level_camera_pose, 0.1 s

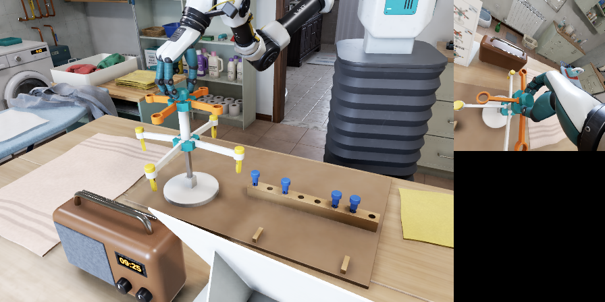R -115 257 752, 1 100 -1, -77 0 -64, 30, tips 15 24 124, 24 67 125, 6 70 125, -10 40 60, -21 39 53. Base. Camera 553, -2 49 87, 100 4 0
R471564438501600499423500436030t500500500i500500500m500500500r500500500l500500500 B500500500

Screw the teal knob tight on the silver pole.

R471564438500600501402500480015t501514496i499490497m500490496r500501498l500500499
